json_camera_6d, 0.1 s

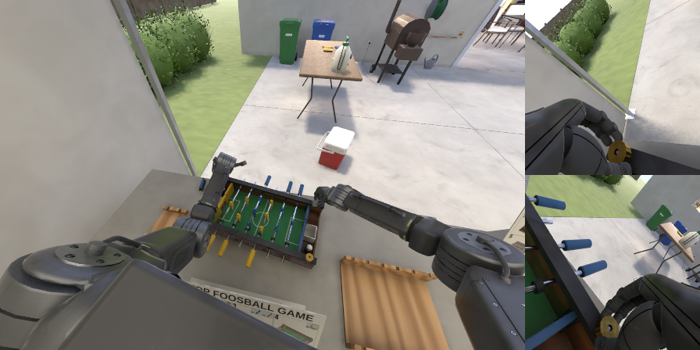R 243 118 760, 0 67 75, -1 -75 67, 18, tips 12 23 104, 21 52 105, 5 54 105, -8 36 47, -18 36 43. L -180 4 858, 0 67 75, 51 64 -57, 25, tips 13 -22 105, 20 -57 105, 5 -62 104, -8 -34 52, -17 -32 47. Base. Camera 747, 0 -66 -75
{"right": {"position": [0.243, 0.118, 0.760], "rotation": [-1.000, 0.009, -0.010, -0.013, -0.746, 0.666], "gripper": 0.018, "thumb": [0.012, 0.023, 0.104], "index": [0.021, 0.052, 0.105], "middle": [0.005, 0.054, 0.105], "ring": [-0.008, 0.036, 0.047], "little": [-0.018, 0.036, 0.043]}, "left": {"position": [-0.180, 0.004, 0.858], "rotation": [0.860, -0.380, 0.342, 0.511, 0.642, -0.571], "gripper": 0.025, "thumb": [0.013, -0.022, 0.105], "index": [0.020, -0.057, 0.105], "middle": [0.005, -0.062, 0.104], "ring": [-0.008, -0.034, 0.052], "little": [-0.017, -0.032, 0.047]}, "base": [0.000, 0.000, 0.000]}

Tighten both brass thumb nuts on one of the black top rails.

{"right": {"position": [0.243, 0.118, 0.760], "rotation": [-1.000, 0.008, -0.010, -0.013, -0.745, 0.667], "gripper": 0.003, "thumb": [0.013, 0.037, 0.100], "index": [0.019, 0.044, 0.102], "middle": [0.005, 0.046, 0.102], "ring": [-0.009, 0.036, 0.047], "little": [-0.018, 0.035, 0.043]}, "left": {"position": [-0.180, 0.004, 0.858], "rotation": [0.731, -0.509, 0.455, 0.683, 0.552, -0.479], "gripper": 0.031, "thumb": [0.013, -0.017, 0.105], "index": [0.020, -0.062, 0.105], "middle": [0.005, -0.066, 0.104], "ring": [-0.008, -0.034, 0.052], "little": [-0.017, -0.032, 0.048]}, "base": [0.000, 0.000, 0.000]}
